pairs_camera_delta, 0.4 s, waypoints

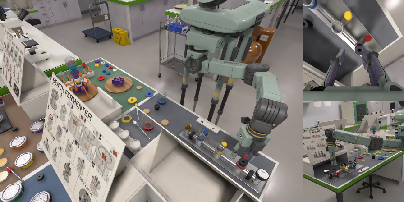R 360 214 665, 2 75 66, 100 -1 -2, 48. Base. Camera 729, -2 -75 -66

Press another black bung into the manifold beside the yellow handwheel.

position x=-84 y=-32 z=+20 rotation rx=-0.2 ry=+3.6 rz=+3.0
